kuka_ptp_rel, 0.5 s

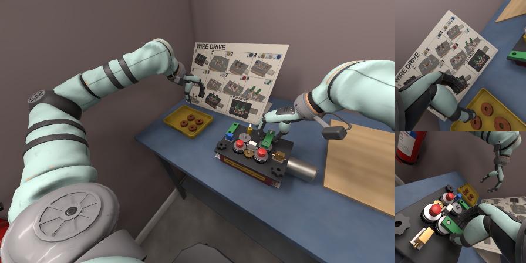R joints 96 38 -59 91 120 -78 7, 511 54 98, 0 0 -100, 7 100 0, 19, tips 12 24 105, 20 55 106, 5 56 105. L joints 75 94 -46 107 110 -76 45, 553 345 143, 0 1 -100, -97 22 0, 48, tips 13 -9 105, 20 -70 105, 5 -70 106. Torso joints 160. Base. Camera 191 52 415, 54 47 -70, 55 -83 -13

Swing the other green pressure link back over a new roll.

R: GRIP(35.2)
R: SET_thumb({thumb_x -0.1, thumb_y -9.3, thumb_z 0.1})
R: SET_index({index_x -0.1, index_y 7.7, index_z 0.1})
R: SET_middle({middle_x 0.0, middle_y 7.4, middle_z 0.1})
L: GRIP(49.0)
